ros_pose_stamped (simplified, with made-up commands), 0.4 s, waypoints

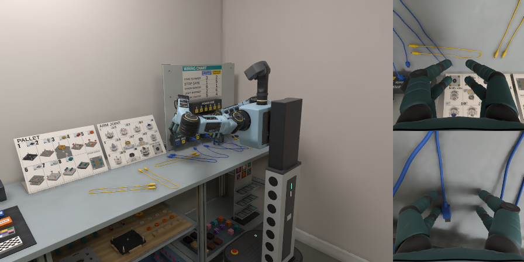R 551 -172 16, -3 -1 -100, -35 94 0, 71, tips 19 -44 131, 19 44 131, -19 44 131, -19 -44 131. L 424 341 206, 27 0 -96, 0 100 0, 24, tips 19 20 131, 19 -20 131, -19 -20 131, -19 20 131. Base. Camera -796 1302 626, 71 -65 -25, -68 -73 -2
right_pose: {position: {x: 0.5508, y: -0.1721, z: 0.0163}, orientation: {x: 0.175, y: -0.984, z: 0.001, w: 0.016}}
right_gripper: {position: 0.0714}
right_thumb: {thumb_x: 0.0186, thumb_y: -0.0440, thumb_z: 0.1312}
right_index: {index_x: 0.0186, index_y: 0.0437, index_z: 0.1311}
right_middle: {middle_x: -0.0186, middle_y: 0.0437, middle_z: 0.1313}
right_ring: {ring_x: -0.0186, ring_y: -0.0437, ring_z: 0.1311}
left_pose: {position: {x: 0.4239, y: 0.3411, z: 0.2059}, orientation: {x: 0.001, y: 0.990, z: 0.001, w: 0.138}}
left_gripper: {position: 0.0241}
left_thumb: {thumb_x: 0.0186, thumb_y: 0.0201, thumb_z: 0.1310}
left_index: {index_x: 0.0186, index_y: -0.0202, index_z: 0.1307}
left_middle: {middle_x: -0.0186, middle_y: -0.0205, middle_z: 0.1309}
left_ring: {ring_x: -0.0186, ring_y: 0.0201, ring_z: 0.1311}
base: {forward: 0.0000, left: 0.0000, turn_left: 0.000}

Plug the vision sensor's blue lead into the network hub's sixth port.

right_pose: {position: {x: 0.5506, y: -0.1720, z: 0.0159}, orientation: {x: 0.173, y: -0.985, z: 0.002, w: 0.014}}
right_gripper: {position: 0.0616}
right_thumb: {thumb_x: 0.0186, thumb_y: -0.0390, thumb_z: 0.1312}
right_index: {index_x: 0.0186, index_y: 0.0387, index_z: 0.1311}
right_middle: {middle_x: -0.0186, middle_y: 0.0398, middle_z: 0.1313}
right_ring: {ring_x: -0.0186, ring_y: -0.0387, ring_z: 0.1311}
left_pose: {position: {x: 0.4239, y: 0.3411, z: 0.2058}, orientation: {x: 0.001, y: 0.991, z: 0.001, w: 0.137}}
left_thumb: {thumb_x: 0.0186, thumb_y: 0.0201, thumb_z: 0.1305}
left_index: {index_x: 0.0186, index_y: -0.0203, index_z: 0.1307}
left_middle: {middle_x: -0.0186, middle_y: -0.0211, middle_z: 0.1309}
left_ring: {ring_x: -0.0186, ring_y: 0.0200, ring_z: 0.1311}
base: {forward: -0.0002, left: 0.0000, turn_left: -0.001}
